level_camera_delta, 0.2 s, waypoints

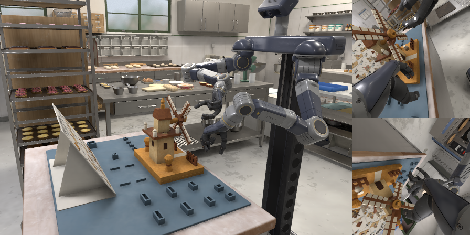R 115 315 1167, -88 18 -45, 47 49 -73, 47, tips 15 16 124, 24 78 126, 6 77 125, -10 40 66, -21 39 60. L 159 428 1000, 0 100 0, 80 0 -61, 45, tips 15 -17 124, 24 -76 125, 6 -77 126, -10 -40 66, -21 -39 59. Base. Camera 1448, 0 28 96, 100 -1 0

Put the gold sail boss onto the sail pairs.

R485505493500500500500t500500500i500501500m500499500r500500500l500500500 L500500500500500500501t500500500i500499500m500500500r500500500l500500500 B500500500
